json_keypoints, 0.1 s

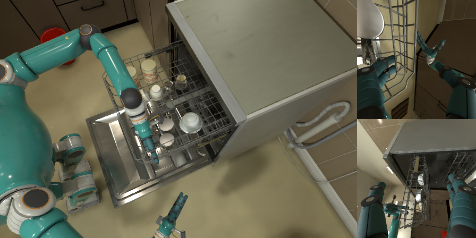R 549 -374 570, 81 57 17, 14 10 -99, 126, tips 0 -75 146, 12 74 147, -12 74 147. L 510 -184 684, 0 -70 -72, 0 -72 70, 80, tips 0 49 145, 12 -48 147, -12 -48 147. Camera 489 -422 1540, 18 35 -92, 91 -42 2
{"right": {"points": [452.0, -441.5, 549.3, 538.6, -381.0, 641.8, 559.0, -366.4, 497.9], "thumb": [0.0, -74.9, 145.6], "index": [11.5, 73.7, 146.7], "middle": [-11.5, 73.7, 146.7]}, "left": {"points": [510.2, -100.6, 769.6, 509.9, -220.1, 718.4, 509.8, -148.4, 648.7], "thumb": [0.0, 48.8, 145.4], "index": [11.5, -48.3, 146.7], "middle": [-11.5, -48.4, 146.7]}}

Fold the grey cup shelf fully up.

{"right": {"points": [451.9, -441.6, 549.3, 538.5, -381.0, 641.9, 558.9, -366.4, 497.9], "index": [11.5, 73.6, 146.8], "middle": [-11.5, 73.6, 146.8]}, "left": {"points": [510.2, -113.9, 780.1, 510.0, -227.9, 718.1, 510.0, -150.9, 655.7], "thumb": [0.0, 49.1, 145.4], "index": [11.5, -47.2, 146.4], "middle": [-11.5, -47.2, 146.4]}}
